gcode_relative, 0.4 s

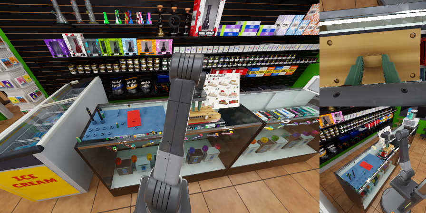R 545 -213 108, -20 -5 -98, -22 98 0, 31. Head 4 36. Camera -81 5 579, 81 6 -59, 7 -100 0

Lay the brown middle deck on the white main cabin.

G91 G1 X-0.1 Y0.2 Z-13.0 A0.0 B0.0 C0.0 S20.5
